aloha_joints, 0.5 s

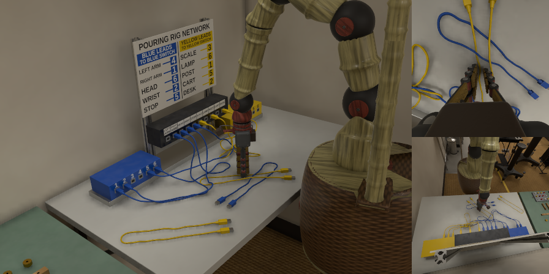R joints 13 15 41 108 0 16 144, 443 -92 24, 0 0 -100, -40 91 0, 15. Torso joints 252. Base. Camera -66 1212 864, 40 -80 -44, -90 -42 -6
[0.222, 0.268, 0.708, 1.891, -0.004, 0.275, 2.508, 0.11, 0.252, 0.000, 0.000, 0.000]

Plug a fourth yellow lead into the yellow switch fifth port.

[0.222, 0.279, 0.714, 1.884, -0.005, 0.264, 2.508, 0.06, 0.252, 0.000, 0.000, 0.000]
